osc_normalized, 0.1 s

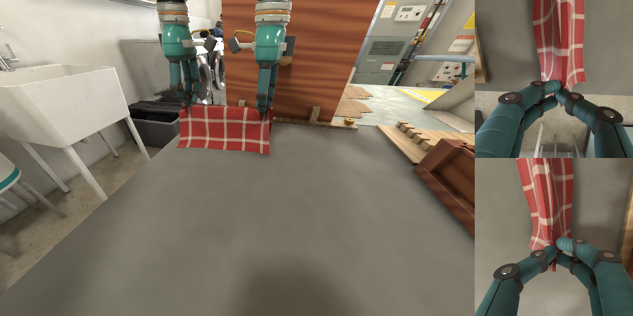R 567 -21 106, 0 0 -100, 98 -18 0, 0, tips 0 -5 145, 12 11 146, -12 9 147. L 598 167 109, 0 0 -100, -98 18 0, 0, tips 0 11 144, 12 0 145, -12 -2 146. Base. Head 5 38. Camera 194 8 239, 79 7 -62, 9 -100 0

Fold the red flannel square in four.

[-0.018, -0.025, 0.047, 0.000, 0.000, 0.000, 1.00, 0.000, 0.000, 0.000, 0.000, 0.000, 0.000, 0.000, 0.000, 0.000, -0.018, -0.029, 0.047, 0.000, 0.000, 0.000, 1.00, 0.000, 0.000, 0.000, 0.000, 0.000, 0.000, 0.000, 0.000, 0.000, 0.000, 0.000, 0.000, 0.000, 0.000]
